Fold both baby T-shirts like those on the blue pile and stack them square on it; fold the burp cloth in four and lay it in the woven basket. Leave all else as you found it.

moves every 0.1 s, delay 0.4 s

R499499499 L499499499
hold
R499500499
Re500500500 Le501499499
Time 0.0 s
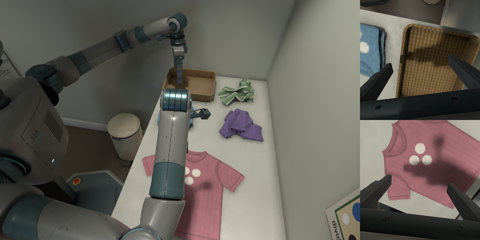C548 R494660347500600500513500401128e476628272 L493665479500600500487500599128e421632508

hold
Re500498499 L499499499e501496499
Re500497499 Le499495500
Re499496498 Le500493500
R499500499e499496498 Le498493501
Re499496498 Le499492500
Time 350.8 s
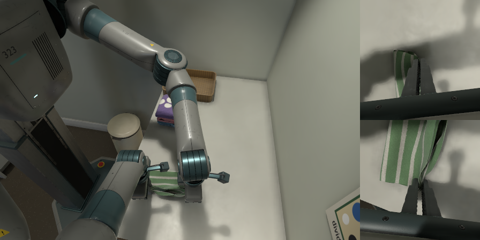C548 R466693334506599514500514401009e449585252 L506682329502598519500519402004e487599398

hold
R499499503 L499497502499500500500
R499494505501500500500 L499494504
R499486507502501500500 L501489507498500500500
R499480509502501500500 L501486510
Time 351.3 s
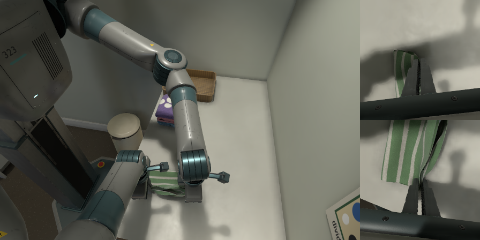C548 R466693334506599515500515401007e448585252 L506682329502598519500519402004e487599398

R499472512503502500500 L501483512498500501500
R499470515 L501482513498501501500e509490516
R499470516502502500500 L502482515498501501500e510488517
R500471518502502500500 L502483516498501501500e509491518
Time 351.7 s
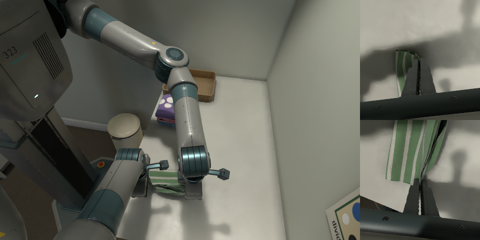C548 R466690336506598517499517401005e448584251 L506680330503598518500518402004e488598400

R501471519502502500500 L502483517498501501500e509491520
R502471519502502500500 L503481517498501501500e508492520
R503470520503502500500 L503480518498502501500
R502471520503502500500 L503478519498502501500
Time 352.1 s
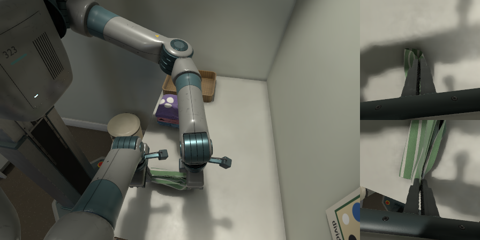C548 R466680340506598519497520402005e449579251 L507674335502599515499516401004e492595407

R502472520503503501500 L502477519498502501500
R500475519502503501500e509485510 L501477517e505494513
R500479515502503500500 L500481514499502501500e505490515
R499485511 L500486512e504491512
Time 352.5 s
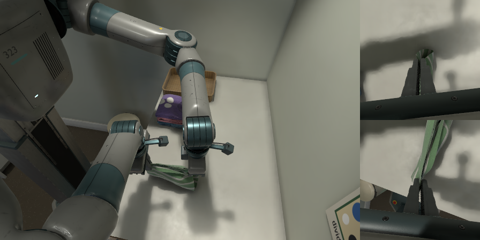C548 R467669347507597522494522403005e452573254 L508668341501599513497513401004e495591415

R499491507501501500500 L500492507499501500500
L500495503
hold
hold
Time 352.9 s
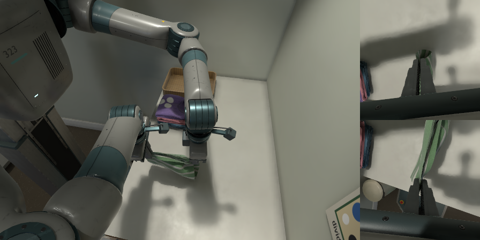C548 R468661353507597524490525404005e455568257 L509660346501599511495511401004e497588422

hold
hold
hold
hold
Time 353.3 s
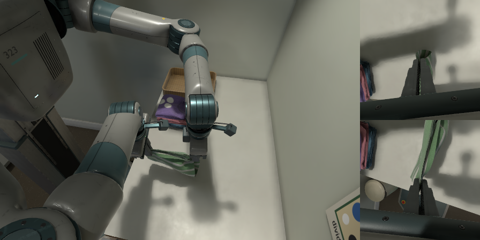C548 R468659354507597525490525404005e456567258 L509659347500599511494511401004e498586425

hold
hold
hold
hold
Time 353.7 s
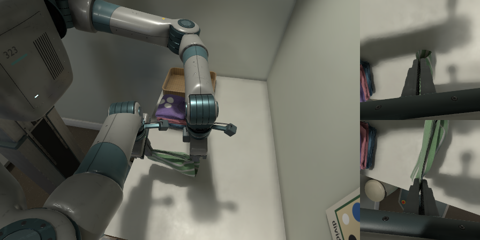C548 R468659354507597525490525404005e456567258 L509659347500599511494511401004e498586425

hold
hold
hold
hold
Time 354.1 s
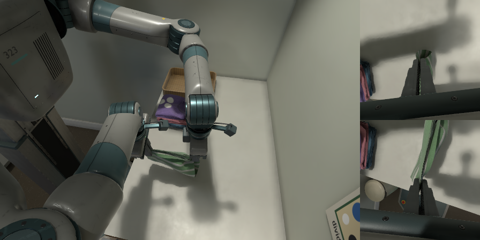C548 R468659354507597525490525404005e456567258 L509659347500599511494511401004e498586425

hold
hold
hold
hold
hold
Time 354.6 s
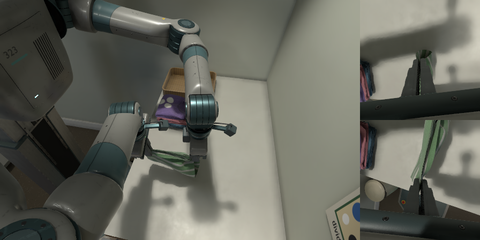C548 R468659354507597525490525404005e455567258 L509659347500599511494511401004e498586425

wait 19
R499498501 L499498502
R499492504 L499492504
R500484508501502500500 L500483506499501500500
R501475515501503500500 L500474510499502500500
R503469520502504500500 L501468515498503500500
R505467525502504500500e511477519 L502467519499503500500
R506468528502504501500e512479521 L501468521499504501500
R507471531501504500500 L502470522499504501500
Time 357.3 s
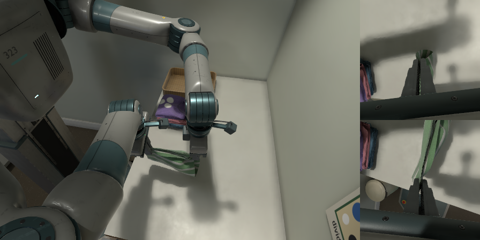C548 R468657355507597525489526404005e456566258 L509656348501599510494510401004e498585426

R506474532501505500500 L503473524499505501500
R505479529501505499500 L503479523499505501500
R504484524 L502484519499504501500
R502490515501502500500 L500491512
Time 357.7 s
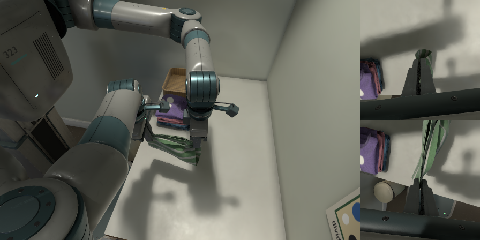C548 R470646363508596526485527405005e460558264 L510645354501600509490509401004e500579433

R500495507501501500500 L500495505500501500500
hold
hold
hold
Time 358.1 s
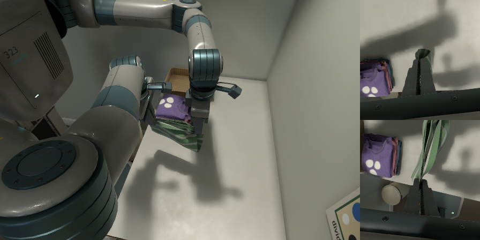C548 R472638373510596527480528406005e464554273 L511637362500600507484507401004e501575441

hold
hold
B500500501
B500500509
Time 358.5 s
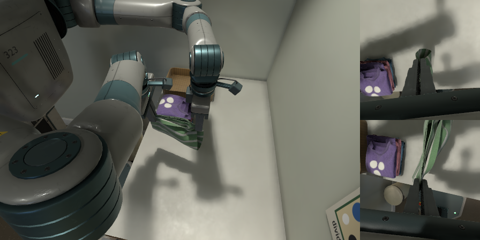C548 R473637375510596527479529407005e465553274 L512636363500600507484507402004e501574443

B500500523
B500500538
B500500551
B500500561
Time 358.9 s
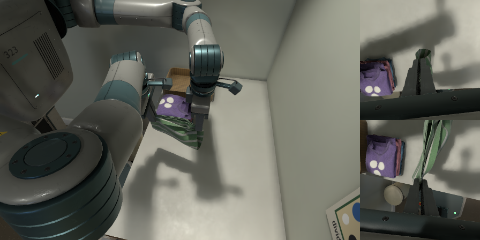C548 R472637375510596527479529407005e465553274 L512636363500600507484507402004e501574443

B500500567
B500500570
R499499500 B500500570
B500500566
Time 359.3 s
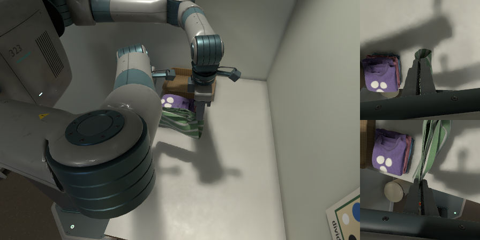C548 R473637386507596528489529405005e476553286 L513636379500600507494507400004e494574457

B500500558
B500500547
B500500533
B500500518
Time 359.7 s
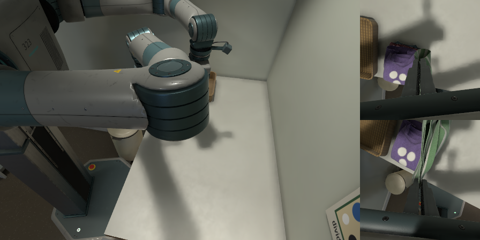C548 R470637409501596529509529405005e495553311 L511636410498600507515507401004e476574482

L499499498
hold
hold
hold
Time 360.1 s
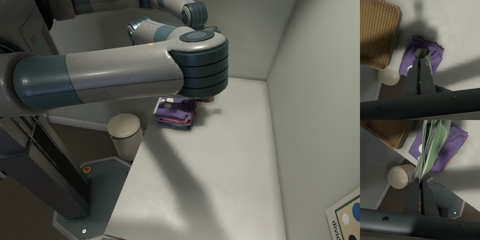C548 R466637425497596529522529407005e504553331 L506636431497600506529507405004e460574497

hold
hold
hold
hold
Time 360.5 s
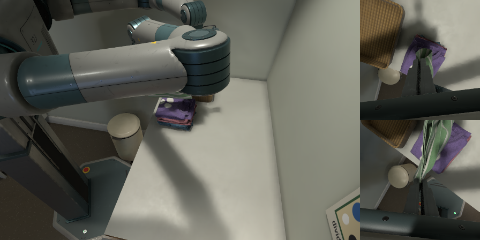C548 R465637425497596529523529407005e504553332 L505636432497600506530507405004e459574498

hold
R501499505500501500500 L501499503
R503500510501502500500 L503499507500501500500
R506500516501503500500 L506499512500502500500
R508500521502503499500 L508499517500503500500
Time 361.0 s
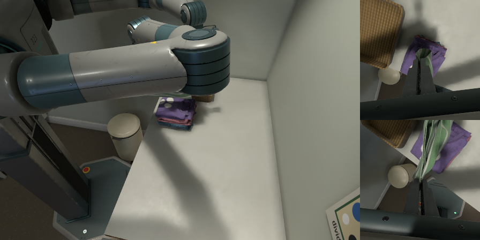C548 R465637425497596529523529407005e504553332 L505636432497600506530507405004e459574498

R510499528503504499500 L510499522500504499500
R511498534503506499500 L512499526500505499500
R512498538504506500500 L513498529500505499500
R514498539504507500500 L514497531500505500500
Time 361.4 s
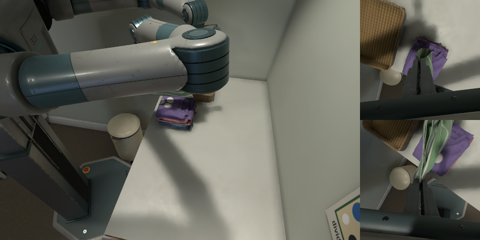C548 R467637429497595530521530407005e504554334 L507636435497600506528507404004e459574499

R515500540505506499500e498507524 L515498533500505500500
R516500541505506499500e497508526 L517499533500506500500
R515500542506506499500e496509527 L517500534501506499500
R514500543506506499500 L515500534501505499500
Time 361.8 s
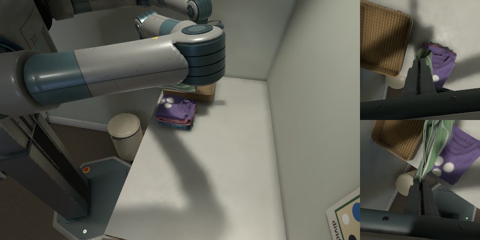C548 R472637442500594533515533407005e504556342 L512636445498600506522507403004e457574503

R514500544507506499500 L513501534501505499500
R514500544508505499500 L512503535501505499500
R514501543508505499500 L511506535502505499500
R513503542508505499500 L511507535502505500500
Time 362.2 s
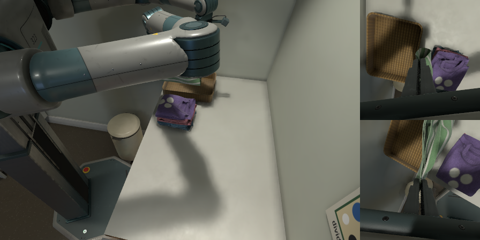C548 R478637457503593538507538408005e503558352 L518636457498600507515507401004e454573507

R513505541507504499500 L510507534502505500500
R513507539507504499500 L509508533502504500500
R511510538507504499500 L510511532503504499500
R509514537507504499500 L510514532503504499500
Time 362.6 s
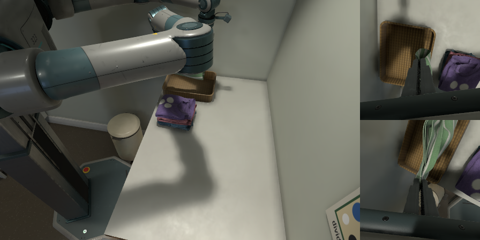C548 R483638473506589545502545411005e501562361 L523638470499600508509508401004e452573511

R508519536507503499500 L510517532504503499500e500506499
R509523535506503499500 L509521532504503499500e500506499
R509525532506503499500 L508524529504503499500
R507525530505503499500 L508525527504503499500
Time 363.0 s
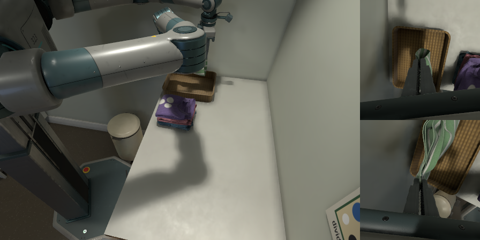C548 R487642488509585551498552414005e498568370 L527642483499599510504510401004e450574513

R506523525505502498500 L507523522504502499500
R505520519504502498500 L506519518503502499500
R503515514 L504515513503502499500
R502511510503501500500 L502511509
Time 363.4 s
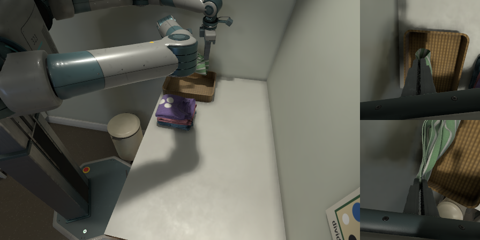C548 R491650501511582556495557418005e494577379 L530650495500599515500515401004e450576513

R500506506 L500506504
hold
L499499500
hold
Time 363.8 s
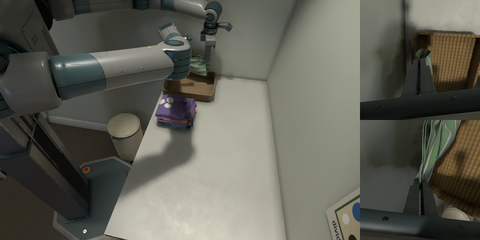C548 R493658509513579559494560421005e490585385 L533657502501598518498518402004e450580512

hold
hold
hold
R499498497 L499499497
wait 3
